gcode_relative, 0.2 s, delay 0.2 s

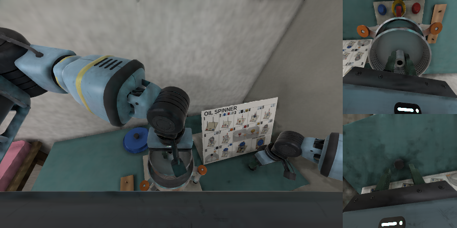R 339 -419 58, 0 0 -100, -24 97 0, 49. L 299 4 270, 0 0 -100, 2 100 0, 22. Base. Camera 144 0 636, 67 0 -74, 0 -100 0

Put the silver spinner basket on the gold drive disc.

T2 G91 G1 X0.4 Y-0.2 Z-1.4 A0.0 B0.0 C0.0 S1.4
